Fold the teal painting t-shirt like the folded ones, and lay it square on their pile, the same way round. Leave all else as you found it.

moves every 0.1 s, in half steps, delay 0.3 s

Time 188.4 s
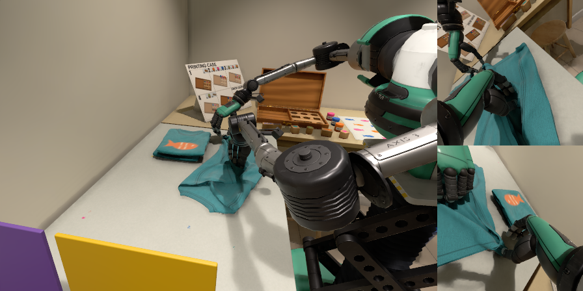C528 R512599470492600496411491455030t515524625i521569625m504569625r487570621l473572610e612522498 L527606420499600501486501401018t515469624i521436625m504436625r487441622l473439609e536546315

R506478503500510500500
R503482503500510500500
R503486500500508500500
R503490500500506500500
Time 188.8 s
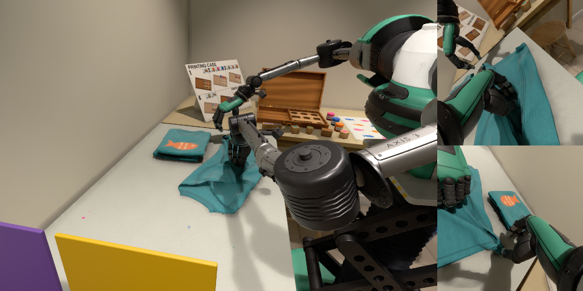C528 R513594471492600497409491460030t515524625i521569625m504569625r487570621l473572610e616520499 L527606420499600501486501401018t515469624i521436625m504436625r487441622l473439609e536546315

hold
hold
hold
R503500500500506497500t500496500i500505500m500505500r500505500l500505500
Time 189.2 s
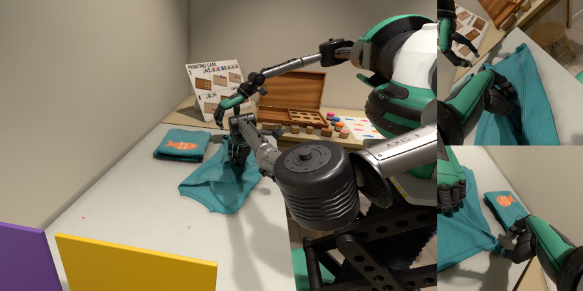C528 R514591471491600497407491466030t515524625i521569625m504569625r487570621l473572610e618518499 L527606420499600501486501401018t515469624i521436625m504436625r487441622l473439609e536546315

R504498502503512494500
R507498502503518492500t500496500
R507500502503522492500
R507502504502526490500
R508502503502528490500
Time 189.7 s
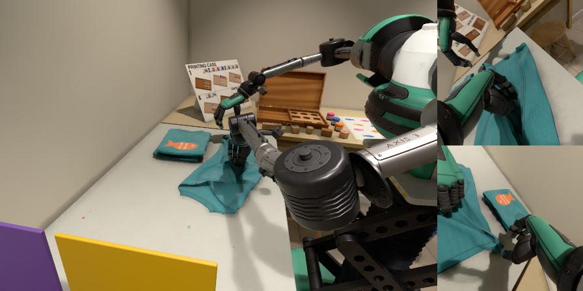C528 R514591471493600498405493470037t515521625i521573625m504573625r487574621l473576610e618518499 L527606420499600501486501401018t515469624i521436625m504436625r487441622l473439609e536546315

R508502503502530487500
R507504504502530487500
R507506504500528489500
R508508503499526490500e487496498
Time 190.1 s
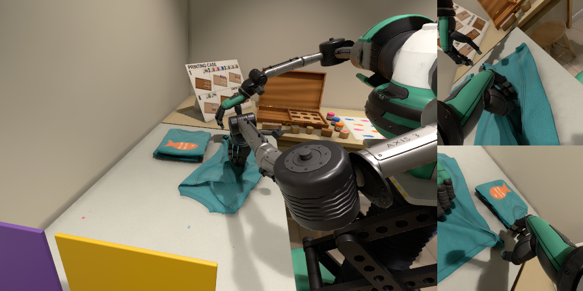C528 R517591472500600500401500488040t515519625i521574625m504574625r487575621l473577610e618518499 L527606420499600501486501401018t515469624i521436625m504436625r487441622l473439609e536546315

R510510502499524490500
R507510502500522492500
R507514502500518492500
R504514502500514494500
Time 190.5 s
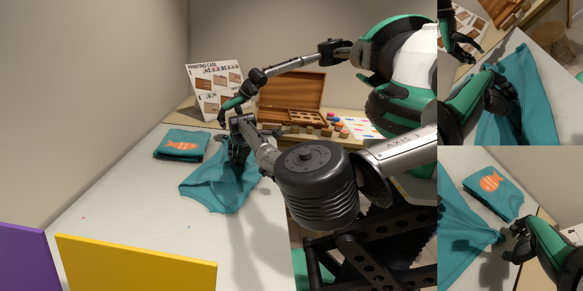C528 R519593473509600499401509510040t515519625i521574625m504574625r487575621l473577610e615518499 L527606420499600501486501401018t515469624i521436625m504436625r487441622l473439609e536546315

R504514502499510496500
R503512500
R503516500499502499500
R501520499
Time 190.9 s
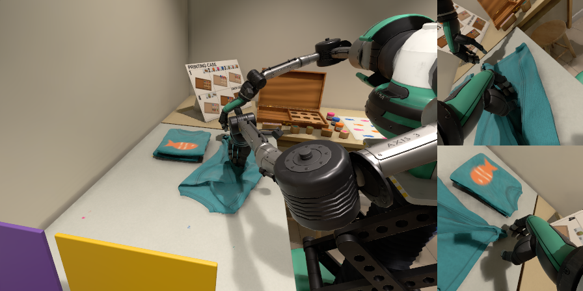C528 R520595473514599497404515524040t515519625i521574625m504574625r487575621l473577610e613519498 L527606420499600501486501401018t515469624i521436625m504436625r487441622l473439609e536546315

R500522500
R500522500
R500520500
R499516499
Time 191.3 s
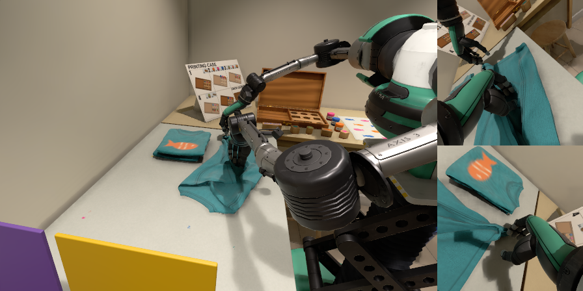C528 R521599473516599496405516526040t515519625i521574625m504574625r487575621l473577610e612520498 L527606420499600501486501401018t515469624i521436625m504436625r487441622l473439609e536546315

hold
R500502500
hold
hold
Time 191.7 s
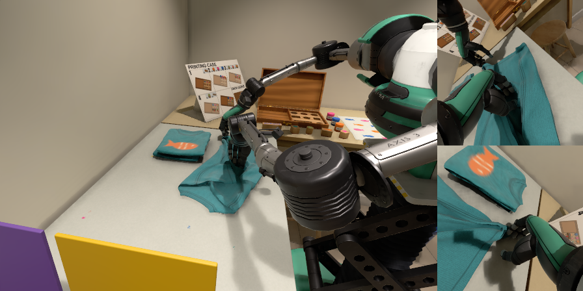C528 R521603473516599496405516526040t515519625i521574625m504574625r487575621l473577610e611521498 L527606420499600501486501401018t515469624i521436625m504436625r487441622l473439609e536546315

hold
R500502500
R500508497
R499510496
R500508497
R501506499
